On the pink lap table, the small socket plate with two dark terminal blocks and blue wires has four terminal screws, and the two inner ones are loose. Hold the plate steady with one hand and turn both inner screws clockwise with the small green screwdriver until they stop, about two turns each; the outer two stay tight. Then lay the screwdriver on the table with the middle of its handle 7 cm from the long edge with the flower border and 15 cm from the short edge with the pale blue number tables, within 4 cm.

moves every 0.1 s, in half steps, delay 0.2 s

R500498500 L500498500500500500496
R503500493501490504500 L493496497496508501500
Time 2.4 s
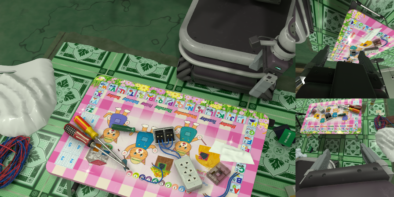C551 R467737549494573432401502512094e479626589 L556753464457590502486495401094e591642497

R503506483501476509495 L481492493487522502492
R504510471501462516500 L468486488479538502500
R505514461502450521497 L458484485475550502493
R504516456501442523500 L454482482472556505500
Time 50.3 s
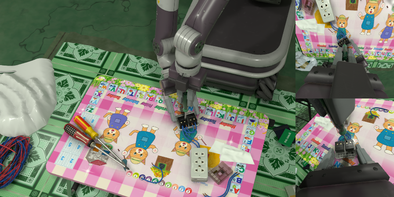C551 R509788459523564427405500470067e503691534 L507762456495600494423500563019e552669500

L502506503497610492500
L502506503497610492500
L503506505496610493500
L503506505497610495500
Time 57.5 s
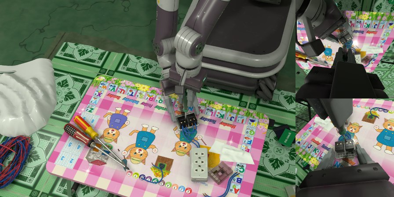C551 R509788459523564427404500470067e503691534 L508763456495600495587501451017e552669500

hold
L501488502
L500472500
L499472498
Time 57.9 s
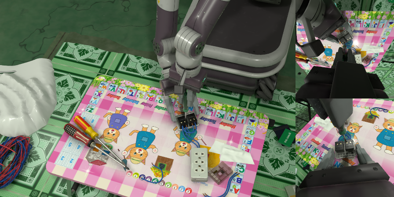C551 R509788459523564427405500470067e503690534 L508763456496600495587501450017e552669500

hold
L500496500
hold
hold
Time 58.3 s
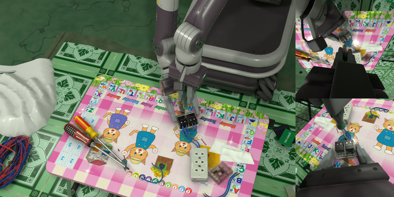C551 R509788459523564427405500470067e503690534 L507759456496600495586501450017e552667500

hold
L503498501501482502500
L501500502501464502500
L501502502502448503500
L501502502502436503500
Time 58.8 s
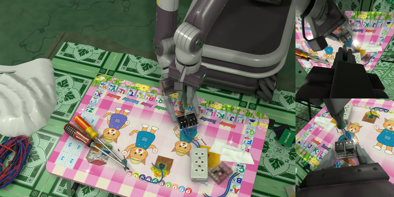C551 R509788459523564427405500470067e503690534 L508759456495600495591502458017e553667500

L500502500502432503500
L500502500502434503500
L501502502502446503500
L501500502501460502500
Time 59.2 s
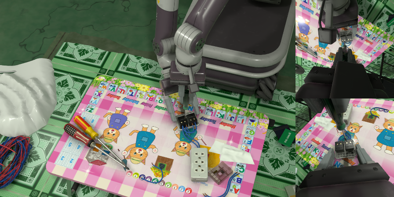C551 R509788459523564427405500470067e503690534 L507760456495600495600505503017e552667500

L500500500501478502500
L500498500500492500500
L503498501500498500500
hold
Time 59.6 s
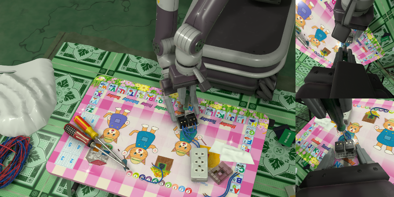C551 R509788459523564427405500470067e503690534 L507761456495600495596506529017e552668500

hold
hold
L498504501
L498512501
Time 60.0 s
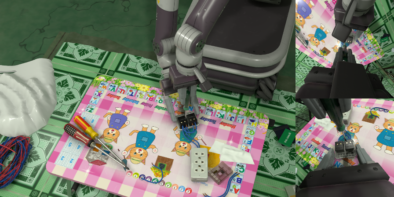C551 R509788459523564427405500470067e503690534 L508761456495600495596506529017e552667500

L501518502
L502518503500508500500
L501512502497544499500
L501512502495586496500
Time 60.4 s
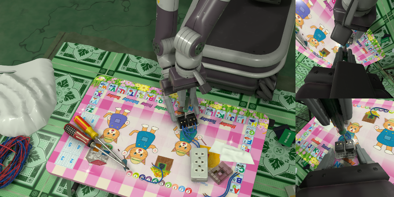C551 R509788459523564427405500470067e503691534 L507763456495600495596506527017e552670500

L503512501497606495500
L504512502497604495500
L504512502498568497500
L503512505499526498500
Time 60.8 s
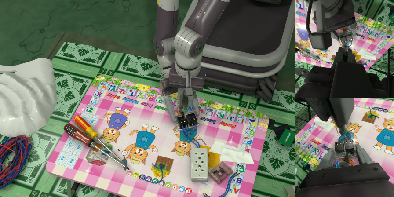C551 R509788459523564427404500471067e503691534 L507763456495600495592503461017e552670500

hold
hold
L504490502502504499500
L503474501
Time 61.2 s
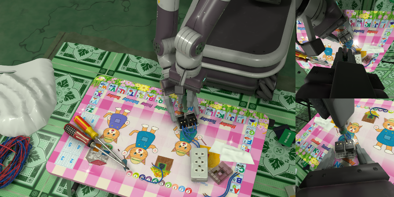C551 R509788459523564427404500471067e503691534 L507763456495600494587502452017e552669500

L499472498
L498486501
hold
hold
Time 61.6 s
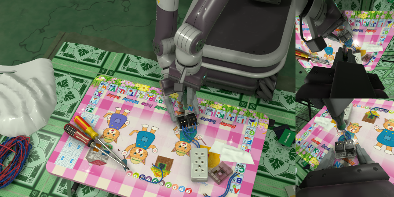C551 R509788459523564427405500470067e503690534 L507760456495600495587502450017e552667500

hold
L509484503
L517470503
R499498498 L521462505
R494498494500502500500 L522460507
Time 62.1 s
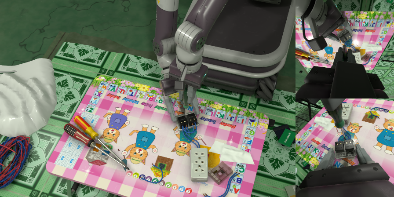C551 R509788459523564427405500470067e503690534 L509756456495600495587502450017e554663501

R486498490498504501500 L522462507
R478498486499506503500 L518470505
R473498482501506502500 L511482502
R469498480500508500500 L506490501
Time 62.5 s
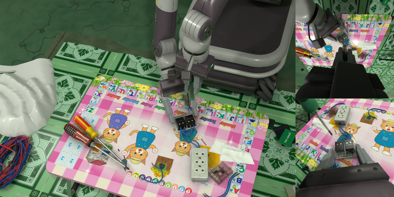C551 R506788456521564426404500472067e502691533 L513749457495600495587502450017e557655502

R467498476500510500500
R466498475500510500500
R467498476500508500500
R468498478498508501500
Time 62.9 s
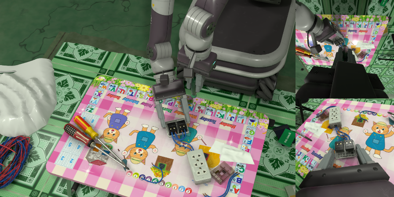C551 R499788451517565425402500478067e500693531 L514748457495600495587502450017e557655502

R472498480498508501500 L501498502
R477498484500508500500
R482498488
R490498492
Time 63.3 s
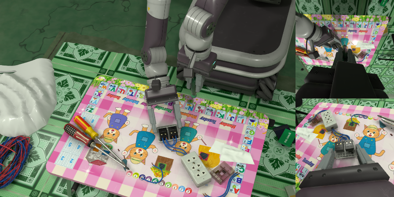C551 R493788447513564425401500484067e498695529 L514748457495600495587502450017e557654502

R495498496500502500500
hold
hold
hold
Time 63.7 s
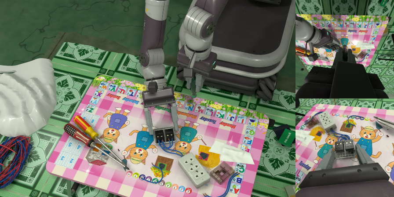C551 R491788446512564424401500485067e497695529 L514748457495600495587502450017e557655502

R501498502500500500521
hold
hold
hold
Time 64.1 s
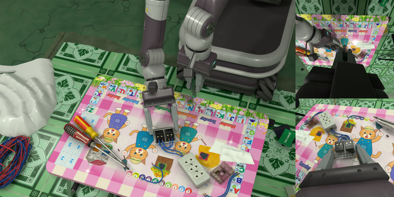C551 R491788446512564424401500485088e497695529 L514748457495600495587502450017e557654502

R499486510
R497464528498500501500
R496436537491492501492 L499498503502494503500
R496412534477478501500 L496496505508482509500
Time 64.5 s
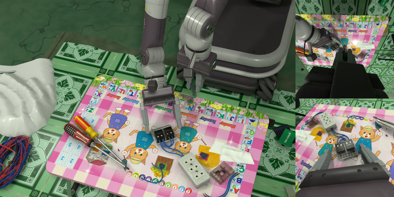C551 R491783450512564424401500485084e497691531 L514748457495600496587502450017e557655502

R499400527464466500490 L490496507517468515500
R500400522460458498500 L488496508522458519500
R500408522460454498490 L487496509524452522500
R500418524460452498500 L487494509524450522500
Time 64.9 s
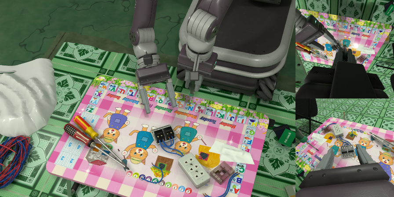C551 R490765455528546416406493465070e491681538 L512748458486599504594514470017e559655500

R501430526462452497490 L486492507526450521500
R500444529463450496500 L486492507526450521500
R498458533467446493500 L487494506526450521500
R497474536471446493500 L487492506525450519500
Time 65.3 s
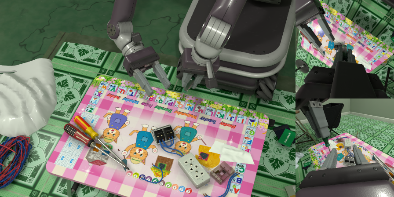C551 R490750460557523421423480439050e482683541 L509747460468594514594531511017e563655497

R499486534477450494500 L486492504527450518500
R500492529481460493500 L486492504527450518500
R499496520489474495497 L488492503527450518500
R499498510493488497497 L488492503527448518500
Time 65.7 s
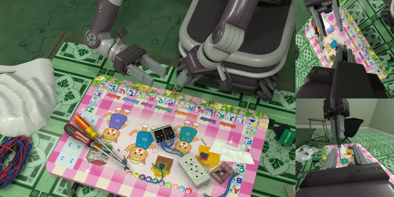C551 R489747467582509443448471420050e474695538 L505746461450585516578536551017e566655496

R501498504497496499500 L489492502523454516500
L494494502517466510500
L497496499512478507500
L498498501
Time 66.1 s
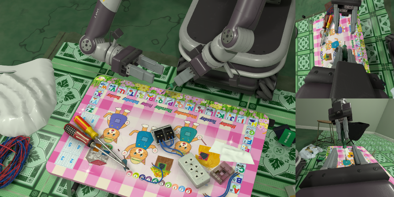C551 R489747468585506448452469418047e473698537 L503745461437577511552532579017e568654497

L500498500501496502500
hold
hold
R514500493500500500497
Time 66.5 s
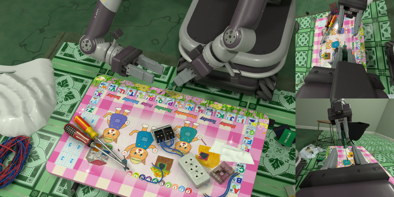C551 R489747468585506448452469418047e473698537 L503745461435575509548531582017e569654497

R529502483499500498492
R543506474497502499500
R548504470497502499497
R542502477
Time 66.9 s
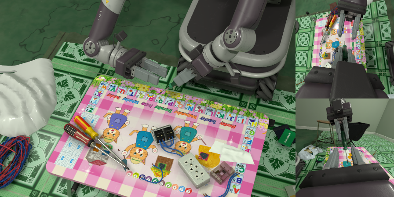C551 R496748464585505447451469418036e476699535 L503745461435575509548531582017e569654497

R530500484
R516500492
R505498497
hold
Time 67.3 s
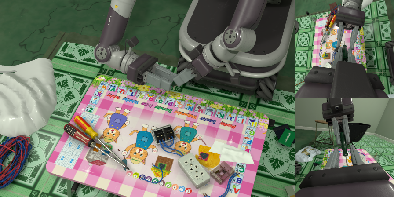C551 R501749460585505447451469419036e480699533 L503745461435575509548531582017e569654497

R501498502500500500464
hold
hold
hold
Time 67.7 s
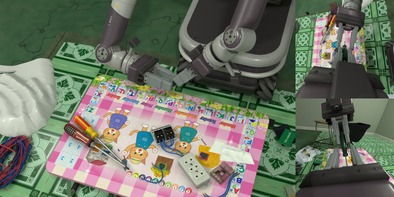C551 R501749460585505447451469419017e480699533 L503745461435575509548531582017e569654497

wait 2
L500496500500500500523
hold
L501498502
hold
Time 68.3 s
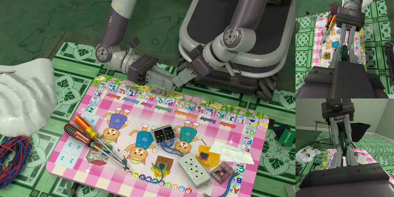C551 R501749460585505447451469419017e480699533 L503744461435575510548531582040e569654497

L514484500500500500504
L537456497
R492496506505504504500 L557446503500500500516
R476498514518512509500 L569460516
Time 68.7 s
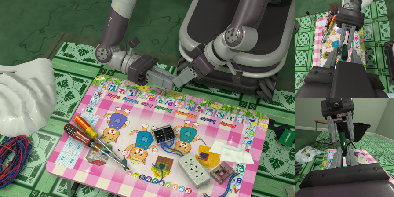C551 R501749460585505447451469419017e480699533 L506741461435575509548531582044e571650498

R459502525532518515500 L557480520
R442506536542524520500 L531492513
R431516541546528522500 L512498507
R428528543549530523500
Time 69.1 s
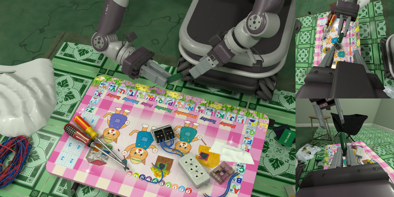C551 R492750465576524439442481421017e478686538 L517735463435575509547531582060e578643501

R427544546550530524500
R426560547549532527500
R424576548547532527500
R424588551545532528500
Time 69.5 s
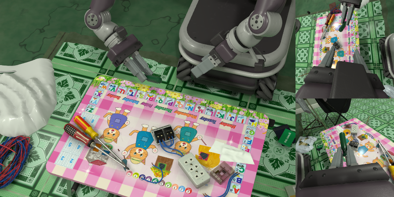C551 R477759475555557439427497432017e476675545 L518735464435576509548531582060e578643501

R432584546538528525500 L500498500
R449566532528520520500
R468544521519514514500
R483522511510508508500
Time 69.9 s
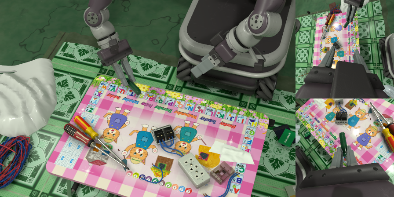C551 R463776484533579449415501447017e474676545 L517735464435576509548531582060e578643501

hold
R498500501
hold
hold
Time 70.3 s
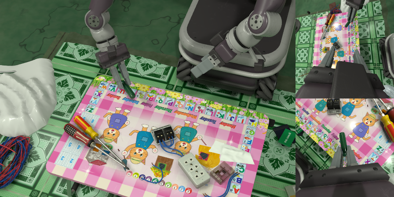C551 R460779486528583451413500450017e474677544 L517735464435576509548531582060e578643501

hold
hold
R503498501
hold
R502498499
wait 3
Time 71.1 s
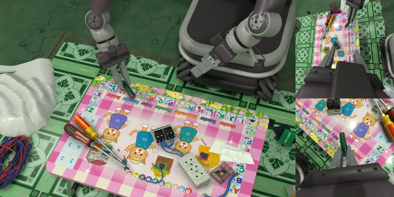C551 R460780486528583451413501450017e474677544 L517735464435576509548531582060e578643501

R502512499
R502528496499500503500
R502536496
R501534497
R500528500
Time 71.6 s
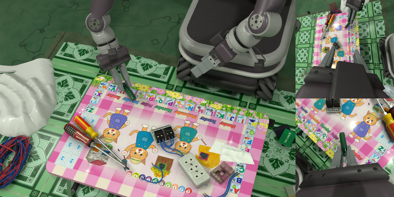C551 R461785485528583451413500450017e474682543 L517735464435576509548531582060e578643501

R500518500
R500508500
hold
R501500502
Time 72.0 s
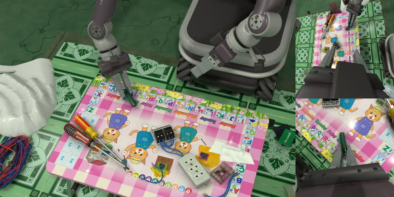C551 R461789485528583451413500450017e473686543 L517735464435576509548531582060e578643501

hold
R501500502500500500519
hold
hold
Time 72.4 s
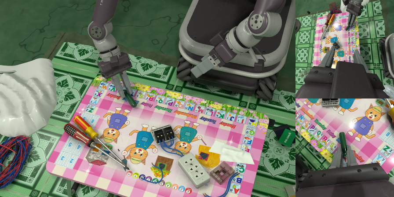C551 R461790485528583451413499450017e473686543 L517735464435576509548531582060e578643501

hold
R500494500500500500503
R499476503
R498454508500500500508
